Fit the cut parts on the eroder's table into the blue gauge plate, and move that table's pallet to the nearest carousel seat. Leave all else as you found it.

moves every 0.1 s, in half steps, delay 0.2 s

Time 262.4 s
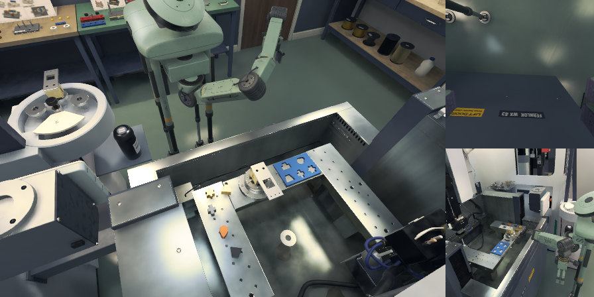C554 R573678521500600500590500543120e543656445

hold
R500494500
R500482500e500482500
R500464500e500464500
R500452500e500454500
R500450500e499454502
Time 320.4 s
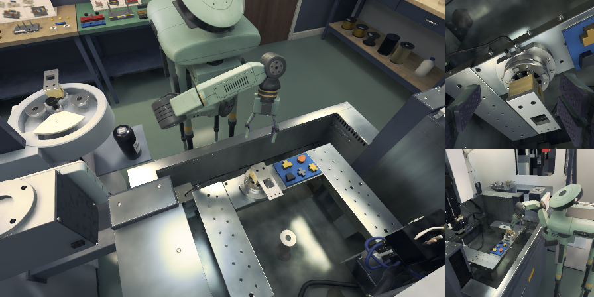C554 R546659381496592461599500489080e467637385

B499501496
B498502489
B496504482
B495506474
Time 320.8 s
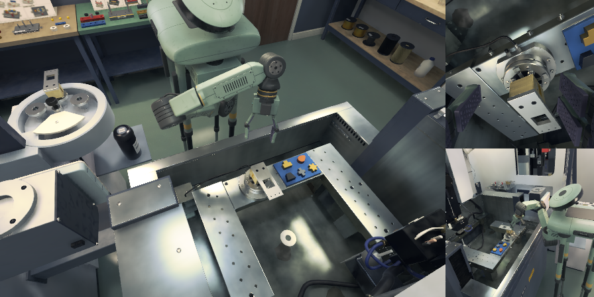C554 R545659381495592461599500487080e466637386

B493508466
B492510459
B491511454
B490512447
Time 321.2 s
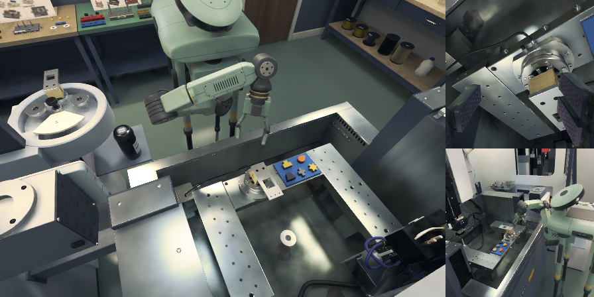C554 R534659380492592462598500478080e456637393

B489514441
B488515436
B487516432
B486517429
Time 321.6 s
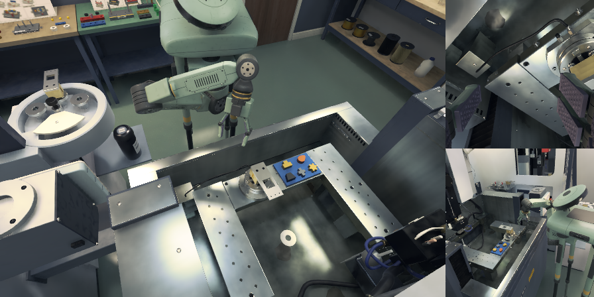C554 R516659380485592464592500461080e441637406

B485518424
B485519421
B485519422
B485519420
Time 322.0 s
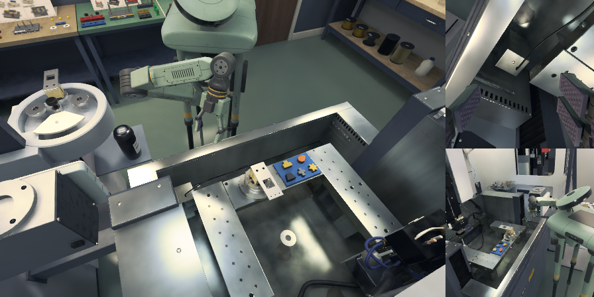C554 R493659385478592468581500441080e426637428

B485519420
B485520418
B485519421
B486518424
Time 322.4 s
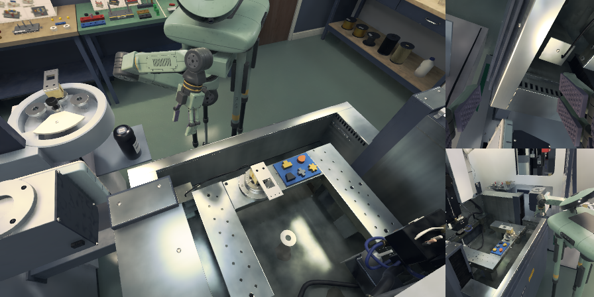C554 R470659397471592475564500423080e415637454

B486518425
B486517429
B487516432
B488514438
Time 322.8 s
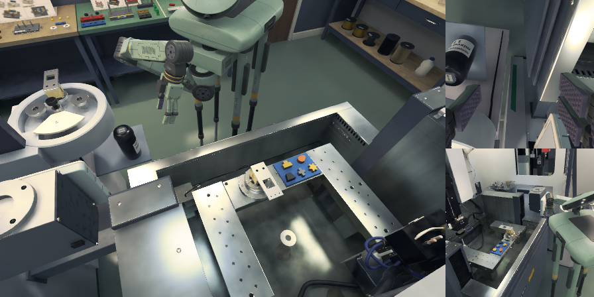C554 R451659412466592482546500411080e411637480

B489513443
B490512448
B491511455
B492509461
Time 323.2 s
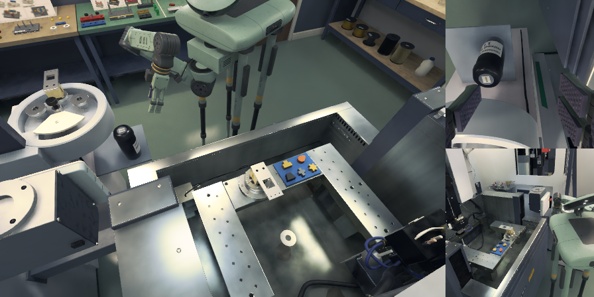C554 R440659426463592488529499404080e412637500

B494507469
B495506476
B497504484
B498502491
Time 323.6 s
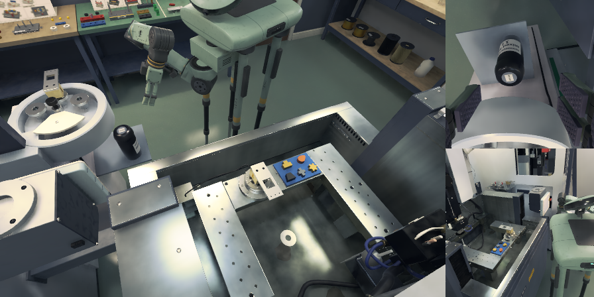C554 R434659435462592492520500402080e414637512

hold
hold
hold
hold
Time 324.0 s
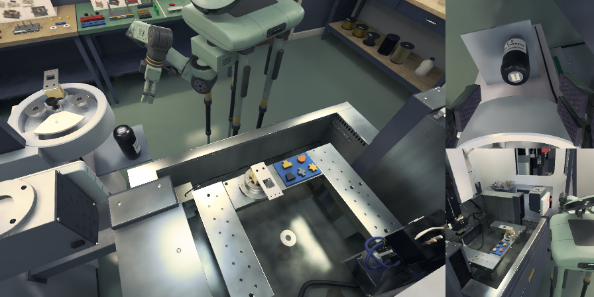C554 R434659436462592493518500402080e415637513

hold
R513500489502494499503
R531500477505488497500
R554500460509478496497
R569500450512468495500
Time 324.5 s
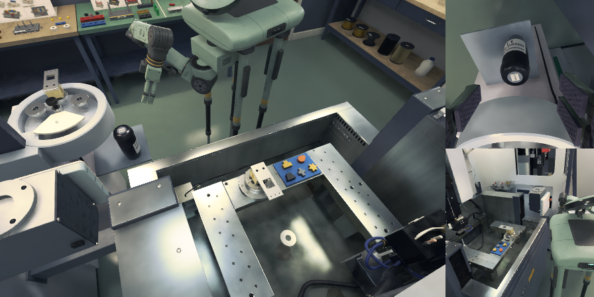C554 R436659435463593493521501402083e415635510

R582500441514464495500
R586502433514462493500
R585504437514462493500e515484396
R583506437514462493500e513498388
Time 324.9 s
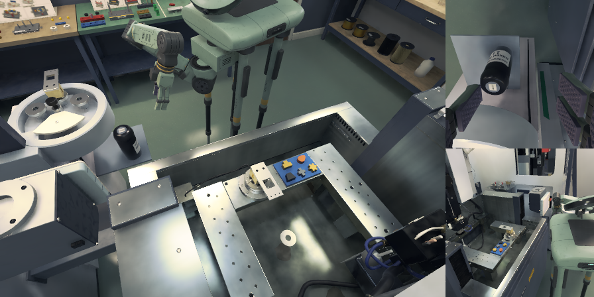C554 R451659423467594494543509410078e417629491

R586506433512462493500e519504379
R588504432512462493500e529506381
R589502436514462493500e540506386
R588500440514462493500e546508394
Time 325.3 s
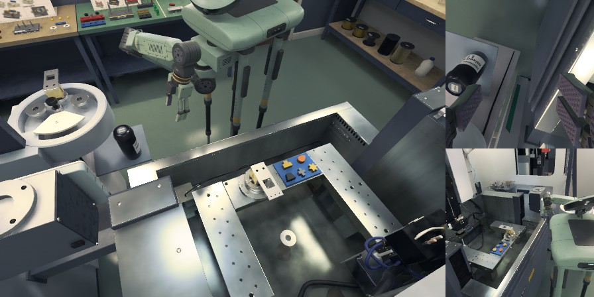C554 R470660409473596496567515427078e422628466

R584500439512462493500
R581500436510462492500
R582500432508462492500
R584502433507460489500
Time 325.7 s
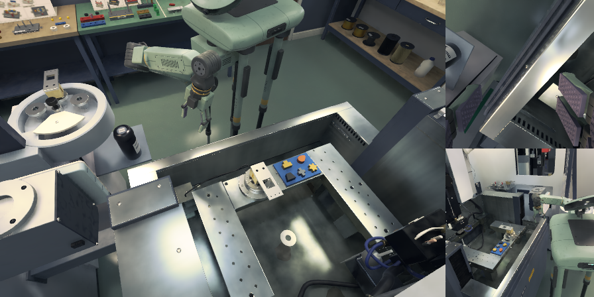C554 R489660396478598500585519451078e434629444

R585502435505460489500
R583502435505462489500
R581502436504462491500e573514443
R581504436504460491500e577512450
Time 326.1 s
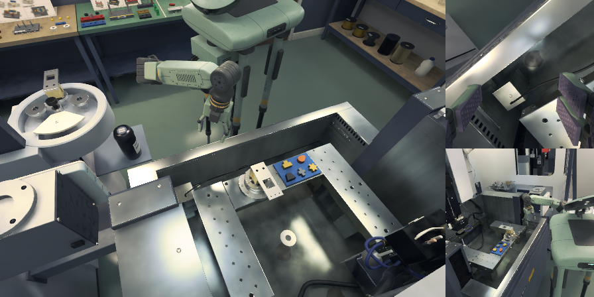C554 R507660382485599501597515479078e449633428

R586504433504460491500e589512453
R584504433506462491500e595510461
R578504438504464491500e593510467
R573506443504466491500e593508475
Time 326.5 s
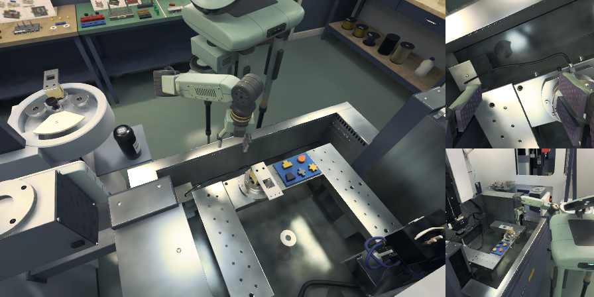C554 R525661368491600503599509509078e469635418

R560510452504472493500e583508484
R550512459502476494500e569510489
R532522471499484496500e537514491
R515528481499492498500
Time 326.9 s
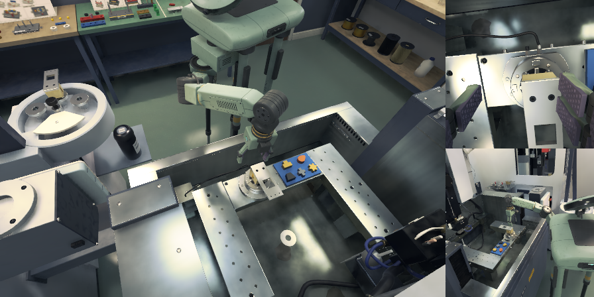C554 R540662357496600507595502532078e488637414

R503526490
R501518498
R498508499501500498500
R498502499
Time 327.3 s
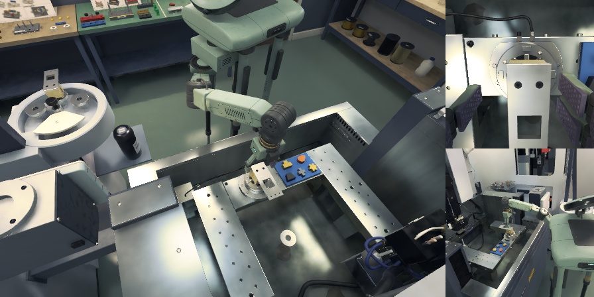C554 R544667354497600506593501537078e489640412

hold
hold
R509512498500498500500
R517526498
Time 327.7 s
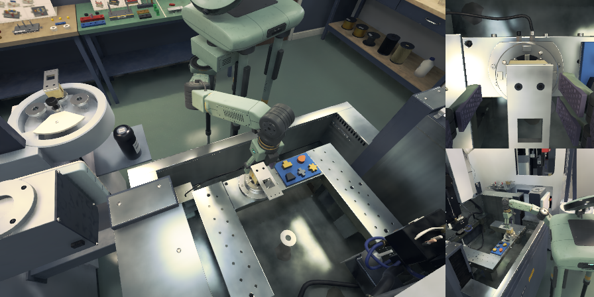C554 R544668354497600507593500537078e488640412

R516536500
R510538501
R504538499
R501532498
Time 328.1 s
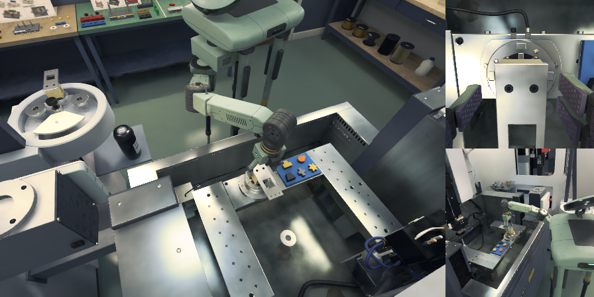C554 R547675354497600507592500538078e488643411

R500524500500498500500
R500514500
hold
hold
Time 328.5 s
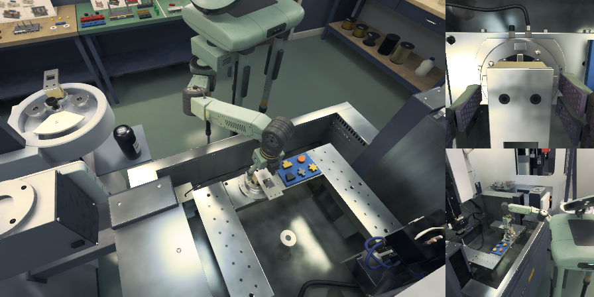C554 R547680354497600506592500539078e486646410

R500500500500500500462
hold
hold
hold
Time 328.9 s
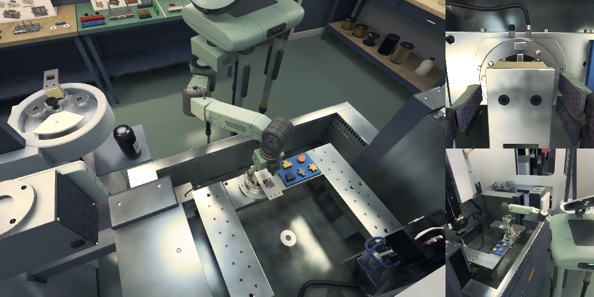C554 R547680354497600507592500539072e486646409

hold
hold
hold
hold
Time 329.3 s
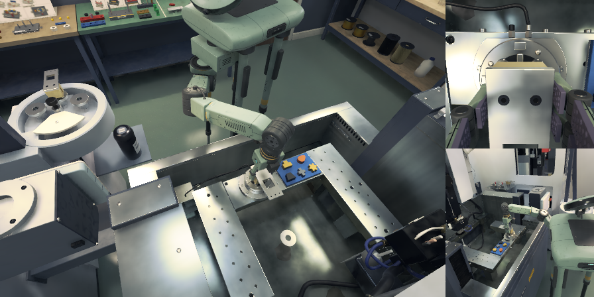C554 R547680354497600507592500539052e486646409

hold
hold
R500490500
R500478500
R499456502
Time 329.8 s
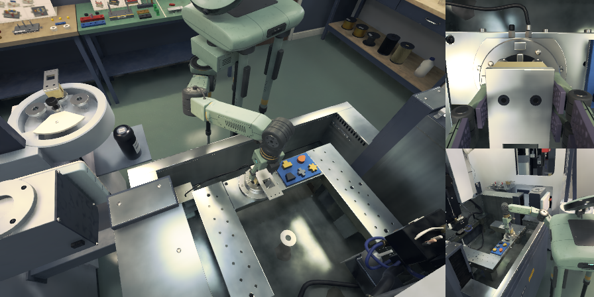C554 R547680354497600507592500539052e486646409

R501436504498500499500
R501424504
R501432502
R500450500
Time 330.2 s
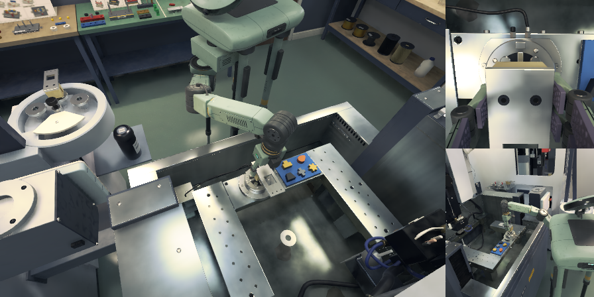C554 R547670354497600507592500539052e491642411

R500472500
R500486500
hold
hold
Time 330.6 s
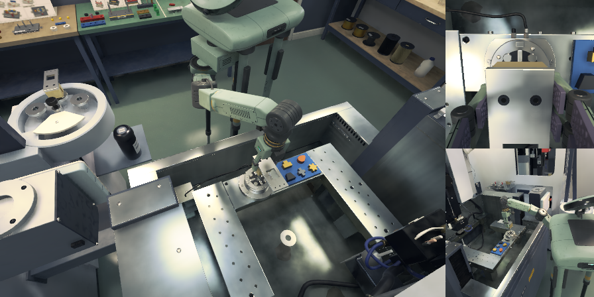C554 R547664354497600507592500539052e495639413

R499492502498500499500
hold
R495490503498504499500
R488490505500508500500
R475490508500516500500
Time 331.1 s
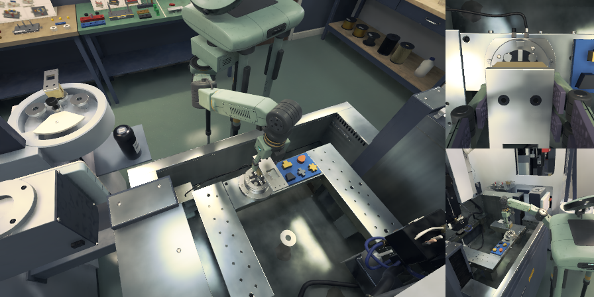C554 R547664354497600506592500539052e494639413

R460490512500528500500
R440488517498538499500
R424486523499550498500e406480521
R414484527501556498500e405476531
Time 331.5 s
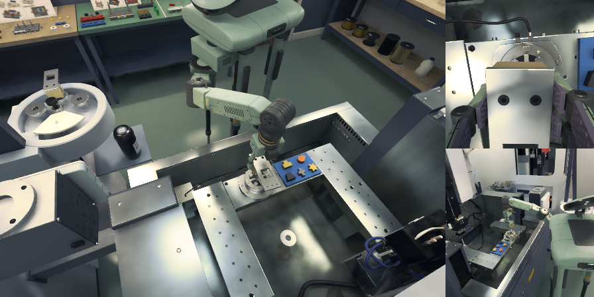C554 R540664356498600506597501523052e483638414

R409484530502558501500e409476538
R412486529500558500500e413484539
R412486529500560500500e414500536
R414484527500558500500
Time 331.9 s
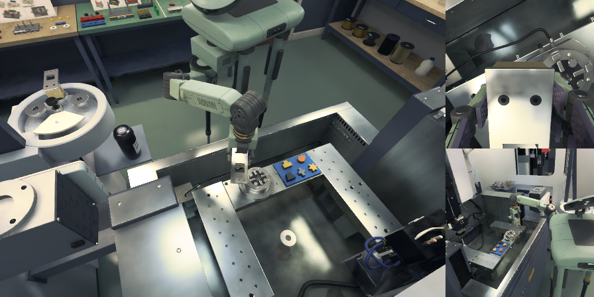C554 R522663361501600506598500482052e462634421

R415484525500558500500
R417482526500558500500e434506539
R414484527500560500500
R412486527502560501500
